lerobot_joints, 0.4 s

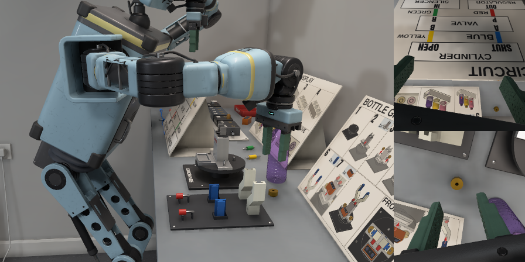R joints 119 56 -90 93 93 -92 -1, 532 -346 118, -1 1 -100, -62 78 2, 44. L joints 148 32 -73 122 133 -101 99, 280 106 345, 0 0 -100, 0 100 0, 110. Torso joints 419. Base. Camera 401 -1239 425, -7 96 -28, 100 8 3
{"right_j1.pos": 118.5, "right_j2.pos": 55.8, "right_j3.pos": -90.3, "right_j4.pos": 93.1, "right_j5.pos": 92.8, "right_j6.pos": -92.1, "right_j7.pos": -1.2, "right_grip.pos": 40, "left_j1.pos": 148.3, "left_j2.pos": 31.8, "left_j3.pos": -72.7, "left_j4.pos": 121.9, "left_j5.pos": 133.0, "left_j6.pos": -101.4, "left_j7.pos": 99.1, "left_grip.pos": 100, "t1.pos": 419.3, "forward.pos": 0.0, "left.pos": 0.0, "turn_left.pos": 0.0}

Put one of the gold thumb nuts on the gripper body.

{"right_j1.pos": 115.4, "right_j2.pos": 54.8, "right_j3.pos": -92.8, "right_j4.pos": 91.3, "right_j5.pos": 89.8, "right_j6.pos": -87.3, "right_j7.pos": -5.6, "right_grip.pos": 40, "left_j1.pos": 148.5, "left_j2.pos": 31.7, "left_j3.pos": -72.6, "left_j4.pos": 121.7, "left_j5.pos": 133.1, "left_j6.pos": -101.6, "left_j7.pos": 99.2, "left_grip.pos": 100, "t1.pos": 418.2, "forward.pos": -0.2, "left.pos": -0.1, "turn_left.pos": 0.0}
